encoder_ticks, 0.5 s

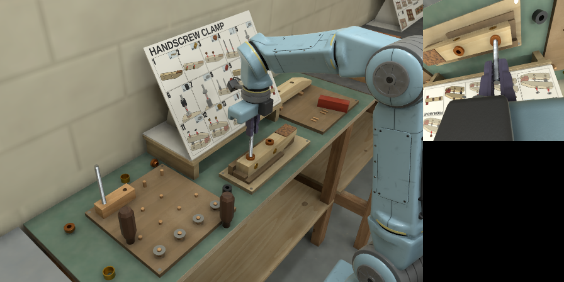R joints 16 8 7 102 -25 84 151, 461 -67 143, -1 0 -100, 6 100 0, 8. Torso joints 300. Base. Camera 14 614 665, 54 -62 -57, -76 -65 0
2228,2134,2131,3211,1758,3004,3766,8,300,0,0,2048

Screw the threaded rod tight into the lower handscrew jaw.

2229,2133,2130,3211,1765,3001,3767,23,300,0,0,2048
